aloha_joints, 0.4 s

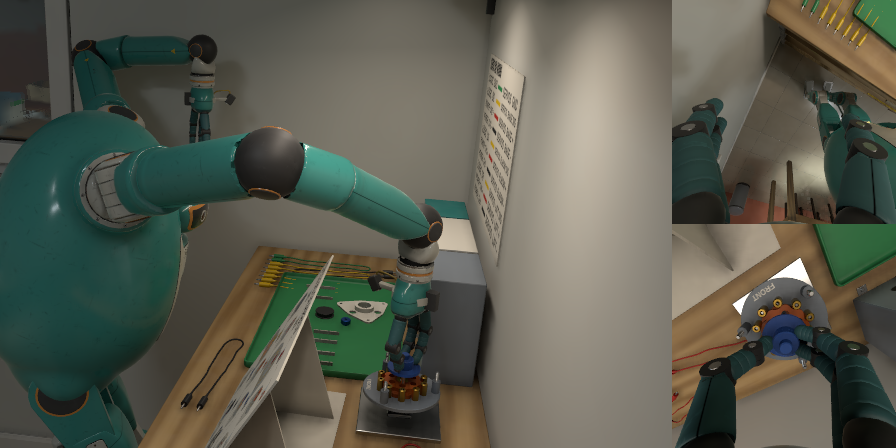R joints 117 87 -124 95 -69 64 163, 455 -435 114, 0 0 -100, 80 60 0, 22, tips 0 -19 145, 12 19 146, -12 19 146. L joints 85 123 -49 132 -55 96 -53, 252 375 299, 0 0 -100, 0 -100 0, 126, tips 0 75 145, 12 -74 147, -12 -74 147. Torso joints 469. Base. Camera -51 -1385 691, 34 89 -31, 94 -34 7
[1.490, 2.145, -0.855, 2.306, -0.965, 1.672, -0.926, 1.00, 0.000, 0.075, 0.145, 0.012, -0.074, 0.147, -0.012, -0.074, 0.147, 2.034, 1.523, -2.156, 1.664, -1.211, 1.115, 2.849, 0.17, 0.000, -0.019, 0.145, 0.012, 0.019, 0.146, -0.012, 0.019, 0.146, 0.469, 0.000, 0.000, 0.000]

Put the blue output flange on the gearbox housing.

[1.490, 2.147, -0.855, 2.306, -0.965, 1.672, -0.927, 1.00, 0.000, 0.075, 0.145, 0.012, -0.074, 0.147, -0.012, -0.074, 0.147, 1.990, 1.506, -2.158, 1.655, -1.210, 1.076, 2.843, 0.05, 0.000, -0.010, 0.142, 0.012, 0.012, 0.144, -0.012, 0.011, 0.144, 0.469, 0.000, 0.000, 0.000]
